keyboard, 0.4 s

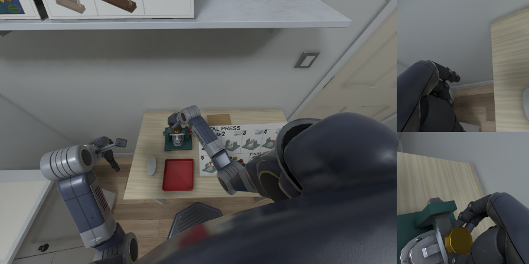R -126 666 457, 1 100 1, -74 0 67, 33, tips 14 21 124, 25 69 125, 6 70 125, -10 43 56, -22 42 51. L -325 507 223, 0 100 0, 45 0 -89, 72, tips 15 12 123, 16 -106 124, 6 -43 74, -10 -40 66, -21 -39 60. Base. Head -27 57. Camera 787, 0 84 55, 100 0 0

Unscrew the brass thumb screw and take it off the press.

R> q45 x15
